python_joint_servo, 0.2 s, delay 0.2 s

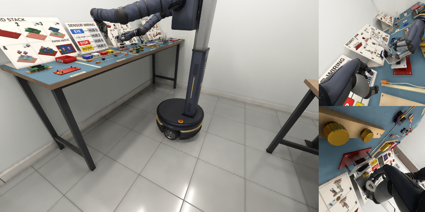R joints 80 10 -116 84 -18 -42 8, 659 91 958, 100 1 -2, -2 92 -39, 26, tips 15 26 124, 24 67 125, 6 67 125, -10 42 56, -22 42 51. L joints 66 41 -59 60 106 -56 -53, 694 242 981, 15 -21 -97, -55 79 -26, 20, tips 15 -23 124, 15 -71 125, 6 -43 74, -9 -40 66, -22 -39 59. Torso joints 729. Base. Camera -370 1202 1127, 39 -73 -55, -88 -48 2
right.servo_j([1.397, 0.176, -2.019, 1.467, -0.312, -0.729, 0.141])
right.gripper.move(0.026)
right.move_thumb(0.015, 0.026, 0.124)
right.move_index(0.024, 0.067, 0.125)
right.move_middle(0.006, 0.067, 0.125)
right.move_ring(-0.010, 0.042, 0.056)
right.move_little(-0.022, 0.042, 0.051)
left.servo_j([1.151, 0.710, -1.024, 1.039, 1.848, -0.985, -0.927])
left.gripper.move(0.020)
left.move_thumb(0.015, -0.023, 0.124)
left.move_index(0.015, -0.071, 0.125)
left.move_middle(0.006, -0.043, 0.074)
left.move_ring(-0.009, -0.040, 0.066)
left.move_little(-0.022, -0.039, 0.059)
torso.move(0.729)
base.move(0.000, 0.000, 0.000)

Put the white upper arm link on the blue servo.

right.servo_j([1.397, 0.174, -2.018, 1.460, -0.313, -0.725, 0.142])
right.gripper.move(0.011)
right.move_thumb(0.016, 0.042, 0.120)
right.move_index(0.023, 0.060, 0.123)
right.move_middle(0.006, 0.060, 0.122)
right.move_little(-0.021, 0.042, 0.051)
left.move_thumb(0.015, -0.022, 0.124)
left.move_ring(-0.009, -0.040, 0.065)
left.move_little(-0.021, -0.039, 0.059)
